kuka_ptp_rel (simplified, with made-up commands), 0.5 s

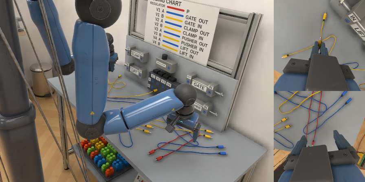R joints 27 -9 124 15 -100 -43, 401 -319 130, 32 12 -94, 35 -94 0, 94. L joints 19 11 97 -4 -88 11, 540 388 108, 29 18 -94, 51 -86 -1, 11. Torso joints 763. Base. Camera -240 -741 702, 59 65 -48, 77 -64 8

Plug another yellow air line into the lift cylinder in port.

R: PTP_REL {A1 0.08, A2 -0.05, A3 0.07, A4 0.04, A5 -0.01, A6 -0.07}
L: PTP_REL {A1 0.34, A2 9.23, A3 -14.13, A4 9.37, A5 4.45, A6 -26.60}
L: GRIP(0.0)
